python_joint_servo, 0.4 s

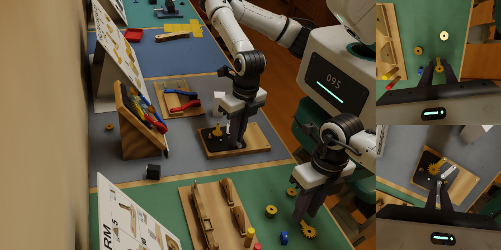R joints 113 32 -104 122 -74 79 -15, 344 -95 37, 0 -1 -100, -98 -20 0, 12. L joints 106 56 -95 135 102 -89 -10, 312 195 39, 0 0 -100, -100 -2 0, 30. Torso joints 204. Base. Camera 780 531 700, -31 -71 -64, -93 37 5
right.servo_j([1.976, 0.550, -1.822, 2.124, -1.292, 1.374, -0.266])
right.gripper.move(0.012)
left.servo_j([1.843, 0.971, -1.657, 2.357, 1.774, -1.559, -0.169])
left.gripper.move(0.030)
torso.move(0.204)
base.move(0.000, 0.000, 0.000)

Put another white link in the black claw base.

right.servo_j([1.976, 0.549, -1.822, 2.120, -1.289, 1.378, -0.269])
right.gripper.move(0.027)
